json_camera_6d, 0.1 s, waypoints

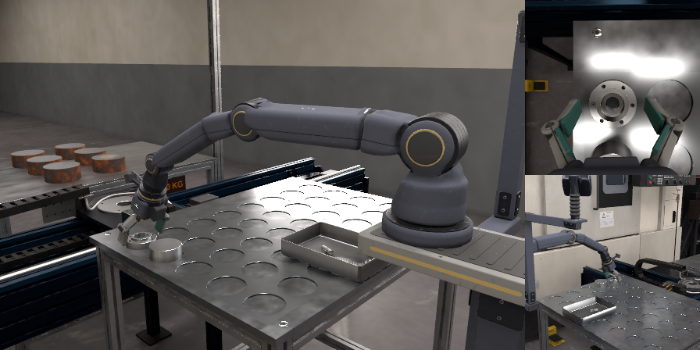R -306 155 1159, -32 80 51, 66 -19 72, 96. Camera 456, -1 -97 -25
{"arm": {"position": [-0.306, 0.155, 1.159], "rotation": [-0.676, -0.567, 0.471, 0.664, -0.192, 0.722], "gripper": 0.096}}

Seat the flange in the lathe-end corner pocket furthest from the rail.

{"arm": {"position": [-0.306, 0.158, 1.160], "rotation": [-0.674, -0.568, 0.472, 0.666, -0.189, 0.722], "gripper": 0.056}}
